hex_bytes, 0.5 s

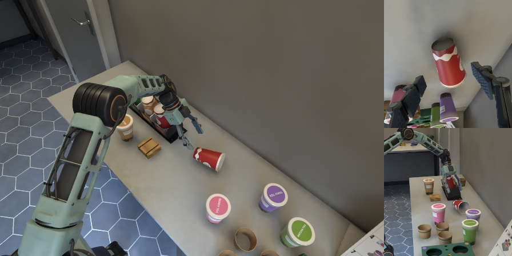R 60 780 576, 51 82 -25, 45 -1 89, 87. Base. Camera 915, 5 78 63, 100 -6 0

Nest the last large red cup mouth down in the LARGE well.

82A7F88BA8557D680F5E0800800800
